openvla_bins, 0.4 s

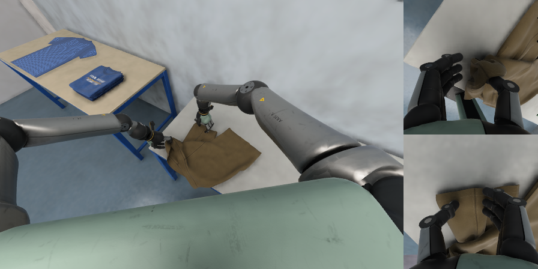R 12 -52 902, 0 52 85, 84 46 -28, 44, tips 0 -32 145, 23 30 147, 0 30 146, -23 31 147. L -215 49 809, 30 29 91, 94 -26 -23, 32, tips 0 26 145, 23 -23 147, 0 -24 146, -23 -23 146. Base. Head -8 58. Camera 1571, 0 -53 -85

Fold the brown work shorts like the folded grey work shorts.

128 131 134 128 128 128 91 128 128 128 128 128 128 128 128 128 128 128 128 128 128 128 128 128 128 64 128 128 128 128 128 128 128 128 128 128 128 128 128 128 128 128 128
